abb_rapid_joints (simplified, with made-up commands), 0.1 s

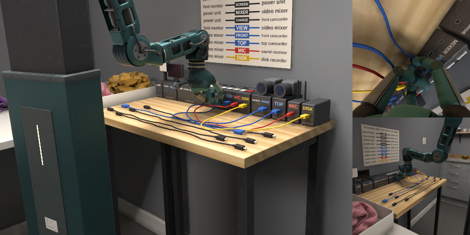R joints 15 8 92 0 -105 -1, 487 -106 33, 56 -14 -82, 80 -19 57, 18, tips 0 29 105, 10 6 152, -10 6 152. Torso joints 773. Base. Camera -724 -786 355, 79 55 -26, 56 -83 -5
MoveAbsJ [14.8,7.9,91.7,-0.1,-104.6,-1.2], v10, fine, tool0;
g_MoveTo 18.2;
Set_thumb [0.0,29.1,104.6];
Set_index [10.0,5.8,152.0];
Set_middle [-10.0,5.8,152.0];
Set_torso [772.5];
Set_base [0.0,0.0,0.0];

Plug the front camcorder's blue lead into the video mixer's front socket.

MoveAbsJ [14.8,8.6,91.3,-0.1,-104.8,-1.2], v40, fine, tool0;
g_MoveTo 18.8;
Set_thumb [0.0,28.3,103.5];
Set_index [11.8,6.7,152.9];
Set_middle [-10.4,6.1,152.5];
Set_base [0.1,0.0,0.0];
